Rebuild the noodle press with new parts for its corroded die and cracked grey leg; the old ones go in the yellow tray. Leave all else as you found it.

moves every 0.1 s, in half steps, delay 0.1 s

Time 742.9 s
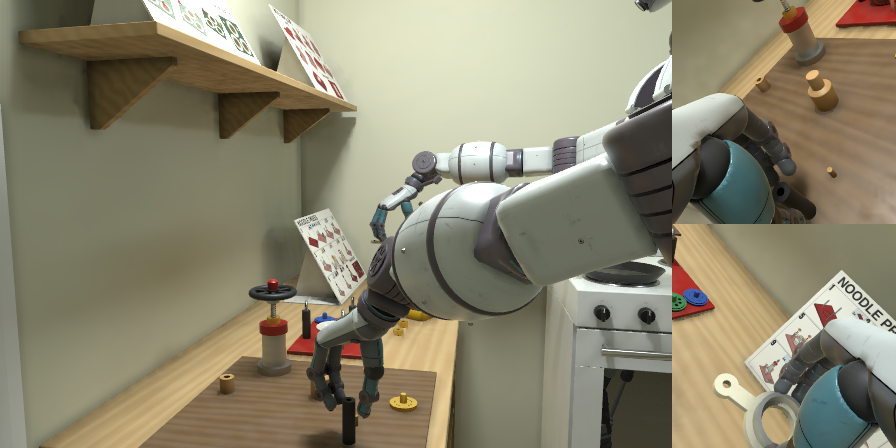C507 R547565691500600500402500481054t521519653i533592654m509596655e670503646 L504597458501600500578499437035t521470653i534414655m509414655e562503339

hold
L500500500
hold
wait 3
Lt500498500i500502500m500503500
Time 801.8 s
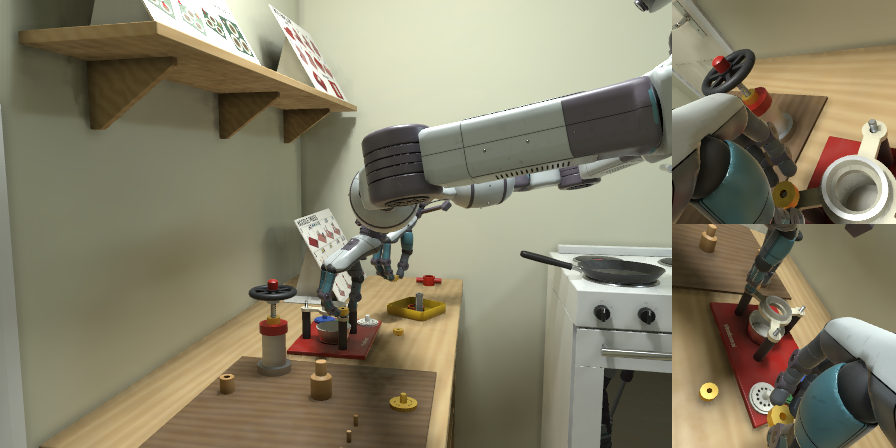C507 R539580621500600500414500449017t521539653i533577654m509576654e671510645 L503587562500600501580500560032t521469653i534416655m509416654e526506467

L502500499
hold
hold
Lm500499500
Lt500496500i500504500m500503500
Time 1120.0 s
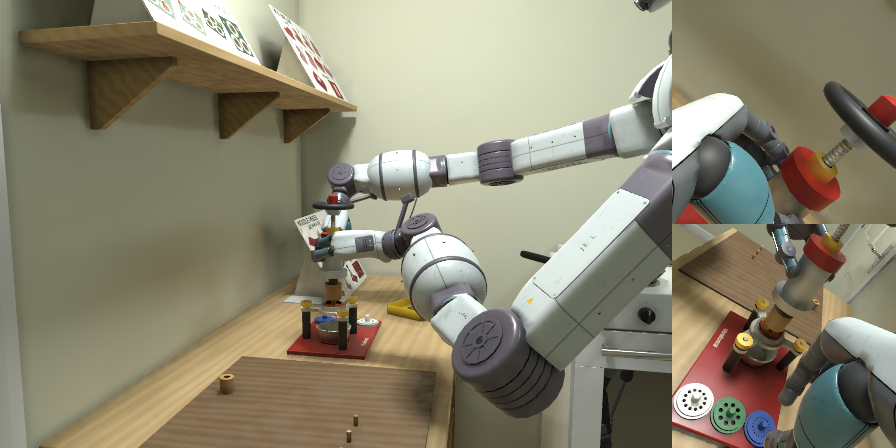C507 R501574626500600500467500406015t522533653i523583655m509554593e611506626 L498557576462534586591501540042t521476653i533414655m509414654e558572432

L502506499e501500497
L502508499e504504498
L502508499e504504498
L502508499e504502498
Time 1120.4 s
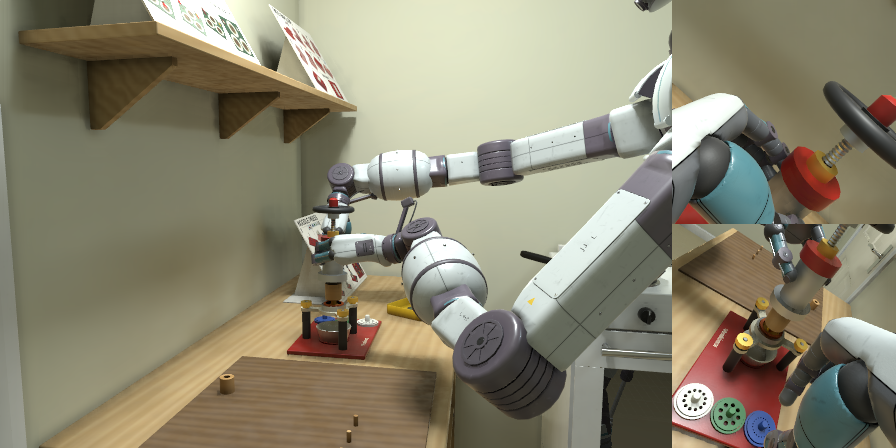C507 R501574626500600500467500406015t522533653i523583655m509554593e611506626 L498560576461534586591501540042t521476653i533414655m509414654e558572431

L502506499e504502498
L502506499e502502499
L504508498e501504497
hold
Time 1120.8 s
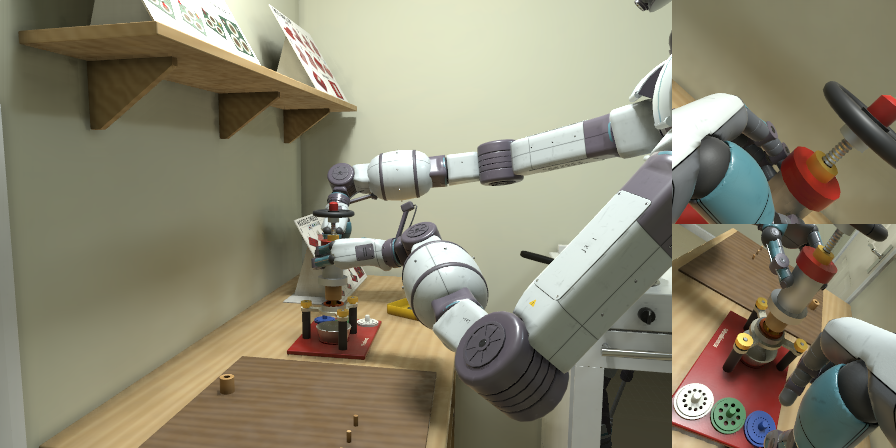C507 R501574626500600500467500406015t522533653i523583655m509554593e611506626 L498562576462534586591501540042t521476653i533414655m509414654e559573431

L501498497
Lt507469492
L502498499
L502498499
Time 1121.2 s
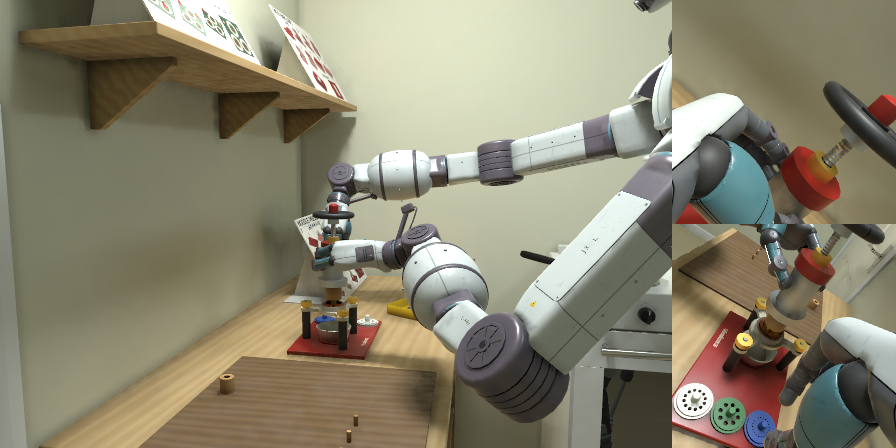C507 R501574626500600500467500406015t522533653i523583655m509554593e611506627 L498563576461534586591501540042t521476653i533414655m509414654e559573431

hold
hold
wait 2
L502498499
L503498501
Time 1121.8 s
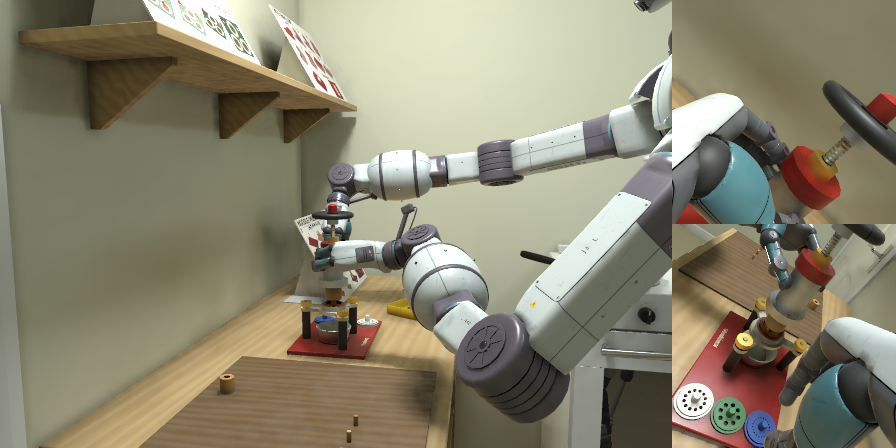C507 R501574626500600500467500406015t522533653i523583655m509554593e611506627 L498563576461534586591501540042t522476653i533414655m509414654e559573431

L503500501
L501500502503500501500
L500502500
L502500499
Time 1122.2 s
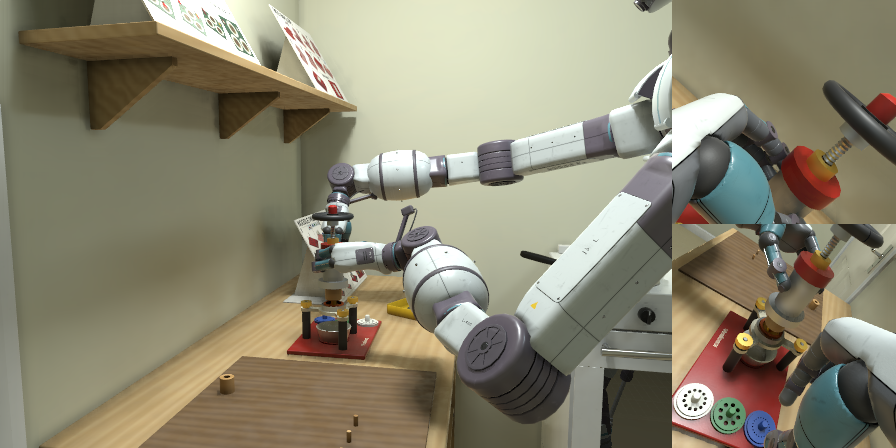C507 R501574626500600500467500406015t522533653i523583655m509554593e611506627 L498564577461533586591501541042t522476653i533414655m509414654e560573431

hold
L502498499
Lt505470493
hold
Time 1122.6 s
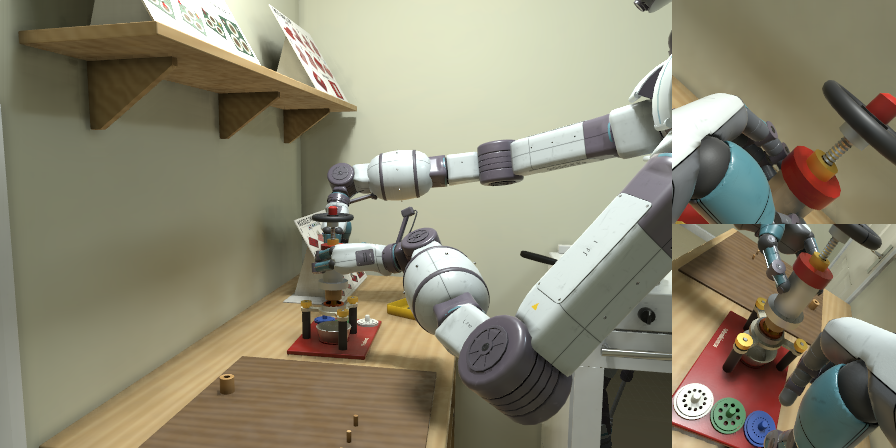C507 R501574626500600500467500406015t522533653i523583655m509554593e611506627 L498565577461533586591501540042t522476653i533414655m509414654e560574431

hold
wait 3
L504496498
hold
L504498498
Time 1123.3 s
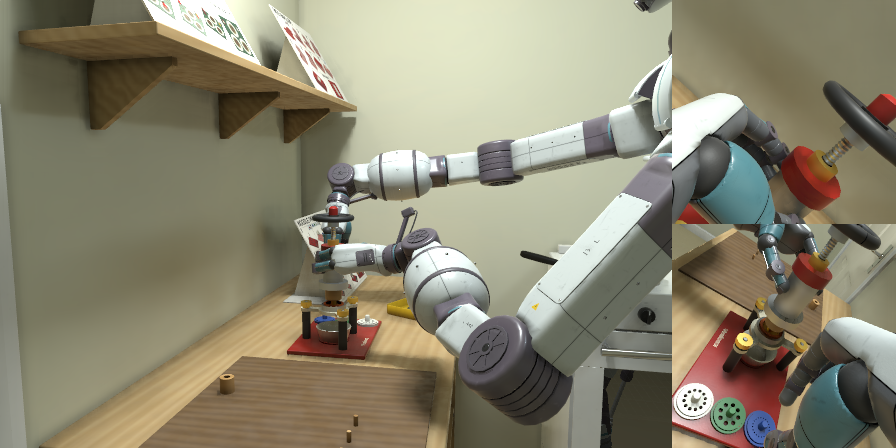C507 R501574626500600500467500406015t522533653i523583655m509554593e611506627 L498565577461533586591501540042t521476653i533414655m509414654e560574431

hold
L502500499
L502500499
L501500497
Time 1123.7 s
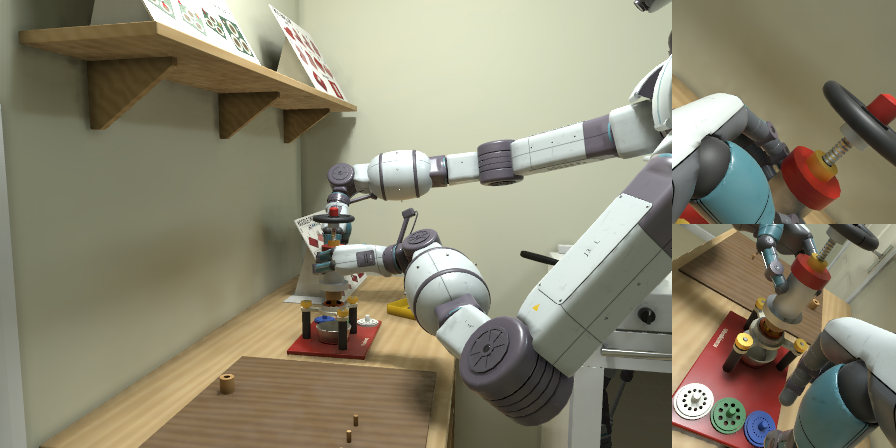C507 R501574626500600500467500406015t522533653i523583655m509554593e611506627 L498565577461533586591501540042t521476653i533414655m509414654e560574431

L501500497
hold
L502500499
L502500499
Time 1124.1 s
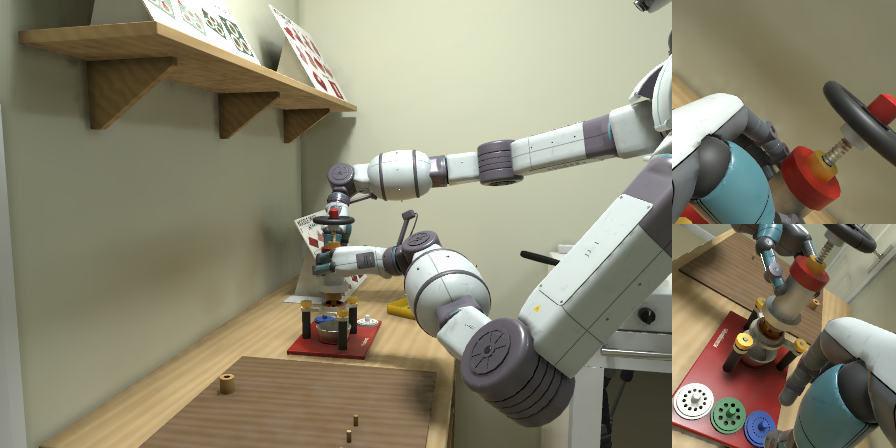C507 R501574626500600500467500406015t522533653i523583655m509554593e611506627 L498566577461533586591501540042t521476653i533414655m509414654e561574431

L502502499
L502502499
L502504499
L501504497e496496497
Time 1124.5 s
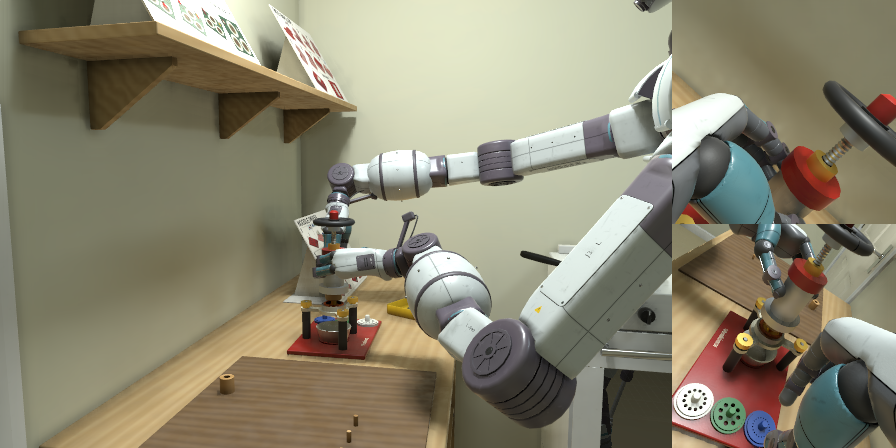C507 R501574626500600500467500406015t522533653i523583655m509554593e611506627 L498567577461533586591501540042t521476653i533414655m509414654e561575431

L501504497
L499504498
L502506499
L501506497
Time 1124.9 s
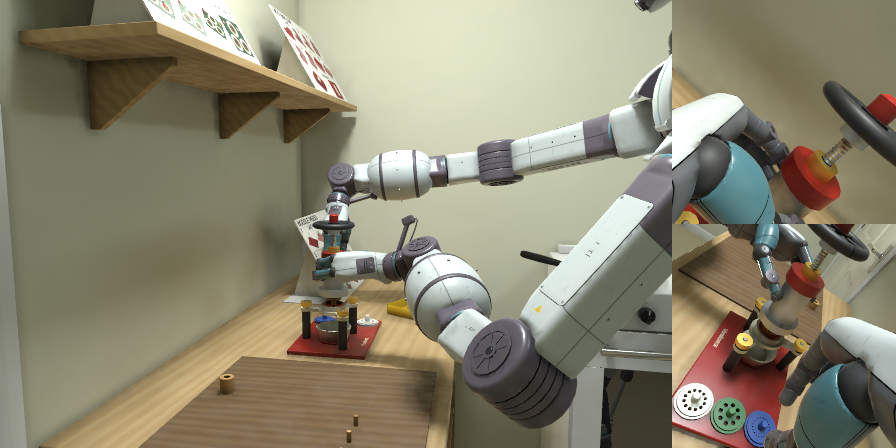C507 R501574626500600500467500406015t522533653i523583655m509554593e611506626 L498569577461533586591501540042t521476653i533414655m509414654e561575431

L501504497
L501504497
L502504499
L502504499
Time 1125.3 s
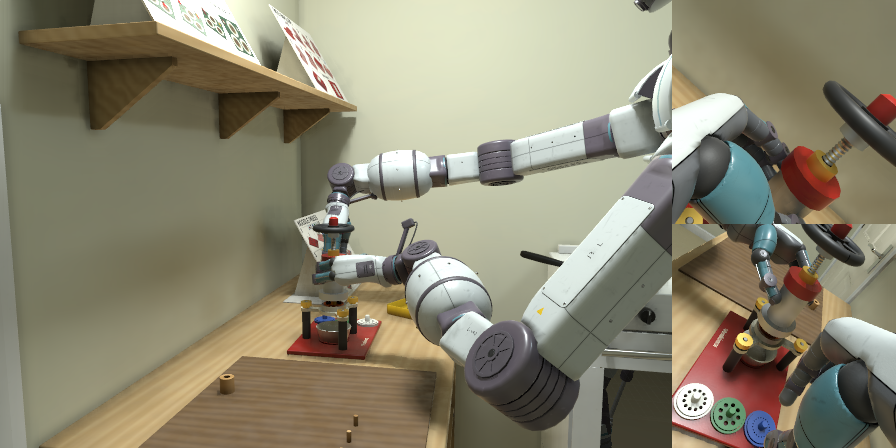C507 R501574626500600500467500406015t522533653i523583655m509554593e611506626 L498571576461533586591501540042t521476653i533414655m509414654e562575430

L502504499
L500502500
L500502500
L501500497
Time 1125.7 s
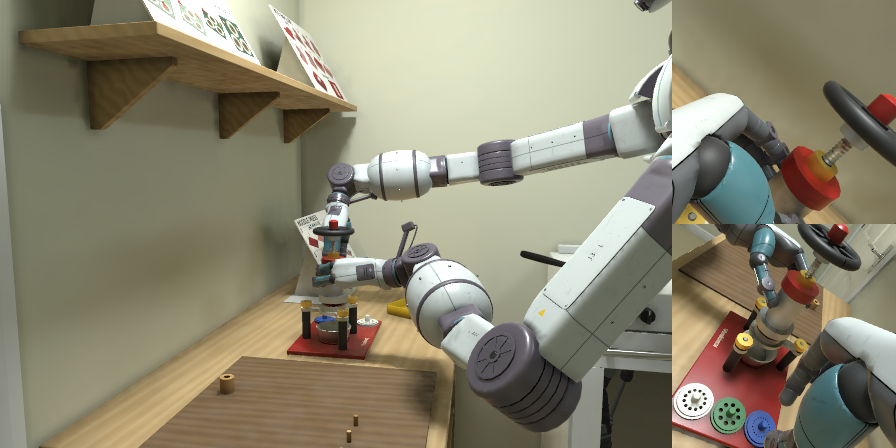C507 R501574626500600500467500406015t522533653i523583655m509554593e611506626 L498573577461533586591501540042t521476653i533414655m509414654e563576430

L501500497
L502498499
hold
hold
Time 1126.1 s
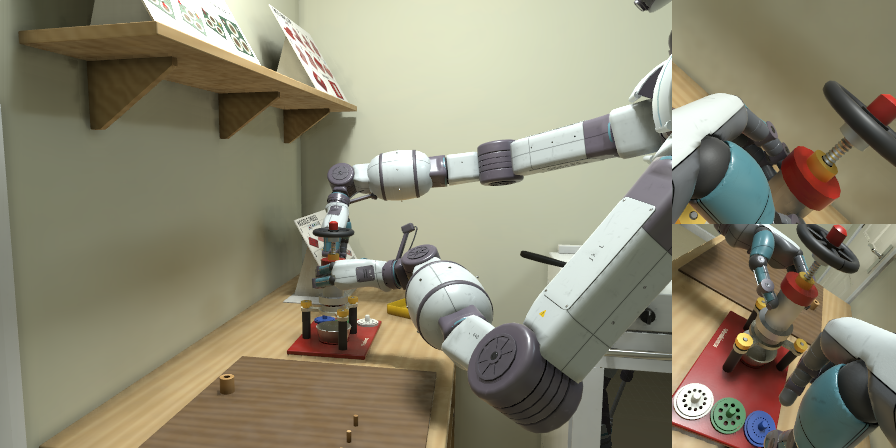C507 R501574626500600500467500406015t522533653i523583655m509554593e611506626 L498573577461533586591501540042t521476653i533414655m509414654e563576430

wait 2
Lt504470493
L502498499
hold
L502498499
